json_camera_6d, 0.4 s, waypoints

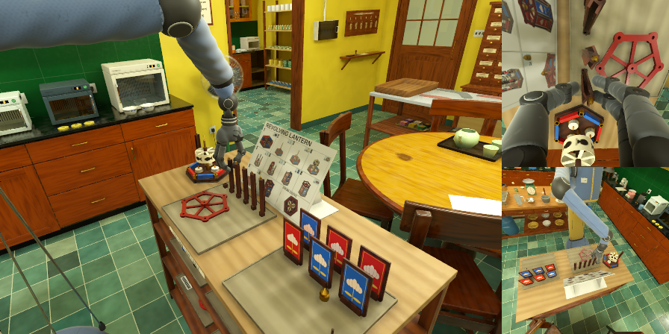R -85 -7 1219, 0 91 41, -82 24 -52, 20, tips 0 -22 176, 15 20 178, -15 21 178. Base. Camera 679, -5 -89 -45
{"arm": {"position": [-0.085, -0.007, 1.219], "rotation": [0.574, 0.338, -0.746, -0.819, 0.239, -0.522], "gripper": 0.020, "thumb": [0.000, -0.022, 0.176], "index": [0.015, 0.020, 0.178], "middle": [-0.015, 0.021, 0.178]}, "base": [0.000, 0.000, 0.000]}

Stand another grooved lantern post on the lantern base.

{"arm": {"position": [-0.086, -0.001, 1.221], "rotation": [0.574, 0.338, -0.745, -0.819, 0.244, -0.520], "gripper": 0.006, "thumb": [0.000, -0.014, 0.176], "index": [0.015, 0.013, 0.178], "middle": [-0.015, 0.014, 0.178]}, "base": [0.000, 0.000, 0.000]}
